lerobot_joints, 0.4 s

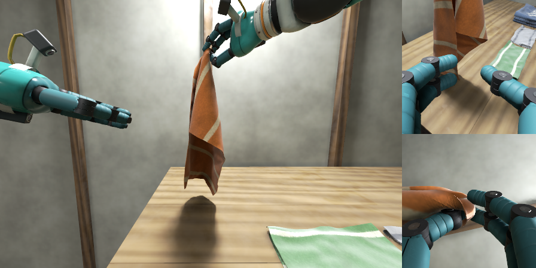R joints 122 66 -104 114 -9 -32 140, 585 -24 1287, 79 61 2, 11 -18 98, 0, tips 0 -4 143, 12 6 145, -12 6 146. L joints 48 91 -42 129 -65 14 -115, 444 146 1110, 51 -80 -31, -84 -54 0, 26, tips 0 22 145, 12 -21 147, -12 -21 147. Torso joints 486. Base. Head 0 6. Camera 200 0 1107, 99 0 -11, 0 -100 0
{"right_j1.pos": 121.8, "right_j2.pos": 65.8, "right_j3.pos": -104.4, "right_j4.pos": 113.8, "right_j5.pos": -9.3, "right_j6.pos": -32.1, "right_j7.pos": 139.6, "right_grip.pos": 0, "right_thumb_x.pos": 0.0, "right_thumb_y.pos": -4.1, "right_thumb_z.pos": 142.9, "right_index_x.pos": 11.5, "right_index_y.pos": 6.3, "right_index_z.pos": 145.1, "right_middle_x.pos": -11.5, "right_middle_y.pos": 5.7, "right_middle_z.pos": 145.7, "left_j1.pos": 48.5, "left_j2.pos": 91.1, "left_j3.pos": -42.3, "left_j4.pos": 129.2, "left_j5.pos": -64.8, "left_j6.pos": 13.9, "left_j7.pos": -114.7, "left_grip.pos": 20, "left_thumb_x.pos": 0.0, "left_thumb_y.pos": 21.8, "left_thumb_z.pos": 145.4, "left_index_x.pos": 11.5, "left_index_y.pos": -20.7, "left_index_z.pos": 146.6, "left_middle_x.pos": -11.5, "left_middle_y.pos": -21.1, "left_middle_z.pos": 146.5, "t1.pos": 486.2, "forward.pos": 0.0, "left.pos": 0.0, "turn_left.pos": 0.0, "pan.pos": -0.1, "tilt.pos": 6.1}

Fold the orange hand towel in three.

{"right_j1.pos": 143.4, "right_j2.pos": 59.3, "right_j3.pos": -118.9, "right_j4.pos": 116.6, "right_j5.pos": 26.7, "right_j6.pos": -38.1, "right_j7.pos": 127.5, "right_grip.pos": 0, "right_thumb_x.pos": 0.0, "right_thumb_y.pos": 3.2, "right_thumb_z.pos": 139.3, "right_index_x.pos": 11.5, "right_index_y.pos": -0.4, "right_index_z.pos": 142.2, "right_middle_x.pos": -11.5, "right_middle_y.pos": -1.6, "right_middle_z.pos": 142.5, "left_j1.pos": 48.4, "left_j2.pos": 91.1, "left_j3.pos": -42.2, "left_j4.pos": 129.3, "left_j5.pos": -64.7, "left_j6.pos": 13.9, "left_j7.pos": -114.7, "left_grip.pos": 21, "left_thumb_x.pos": 0.0, "left_thumb_y.pos": 22.6, "left_thumb_z.pos": 145.3, "left_index_x.pos": 11.5, "left_index_y.pos": -21.4, "left_index_z.pos": 146.7, "left_middle_x.pos": -11.5, "left_middle_y.pos": -20.5, "left_middle_z.pos": 146.4, "t1.pos": 486.2, "forward.pos": -0.2, "left.pos": 0.0, "turn_left.pos": 0.0, "pan.pos": -0.1, "tilt.pos": 6.2}
